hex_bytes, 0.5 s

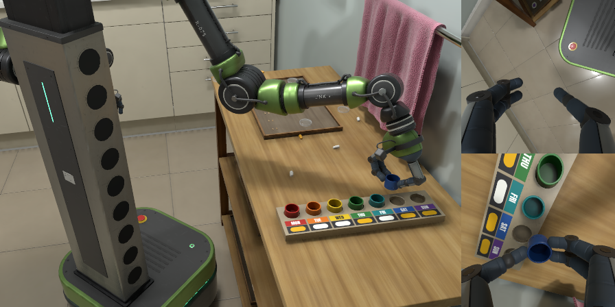R 373 670 860, -2 100 3, -62 -3 78, 26, tips 0 -21 128, 12 21 130, -12 22 130. L -459 795 1457, 15 94 31, -43 34 -84, 49, tips 0 34 146, 12 -33 147, -12 -33 147. Base. Camera 1482, -1 55 83, 100 3 0

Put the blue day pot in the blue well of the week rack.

8327657F9800800800E9D8008008008008008008008008008008008008008008009B9800800800800800800800800800800800800
